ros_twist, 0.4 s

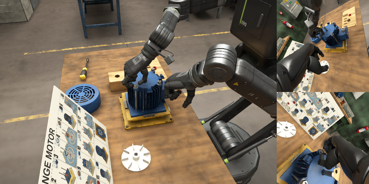R 606 105 188, 2 -11 -99, 98 20 0, 11, tips 17 29 107, 17 65 108, 7 44 74, -10 41 66, -21 39 59. L 495 283 243, 0 0 -100, -57 82 0, 22, tips 15 -21 124, 15 -72 125, 6 -44 74, -10 -40 66, -21 -39 59. Base. Camera 720 756 702, -15 -76 -64, -98 20 -1

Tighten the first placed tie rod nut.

right_twist: {linear: {x: 0.000, y: -0.001, z: 0.002}, angular: {x: 0.00, y: -0.01, z: 0.49}}
right_gripper: {position: 0.011}
right_thumb: {thumb_x: 0.000, thumb_y: 0.000, thumb_z: 0.000}
right_index: {index_x: 0.000, index_y: 0.000, index_z: 0.000}
right_middle: {middle_x: 0.000, middle_y: 0.000, middle_z: 0.000}
right_ring: {ring_x: 0.000, ring_y: 0.000, ring_z: 0.000}
right_little: {little_x: 0.000, little_y: 0.000, little_z: 0.000}
left_twist: {linear: {x: 0.000, y: 0.000, z: 0.000}, angular: {x: 0.00, y: 0.00, z: 0.00}}
left_gripper: {position: 0.022}
left_thumb: {thumb_x: 0.000, thumb_y: 0.000, thumb_z: 0.000}
left_index: {index_x: 0.000, index_y: 0.000, index_z: 0.000}
left_middle: {middle_x: 0.000, middle_y: 0.000, middle_z: 0.000}
left_ring: {ring_x: 0.000, ring_y: 0.000, ring_z: 0.000}
left_little: {little_x: 0.000, little_y: 0.000, little_z: 0.000}
cmd_vel: {linear: {x: 0.000, y: 0.000}, angular: {z: 0.000}}
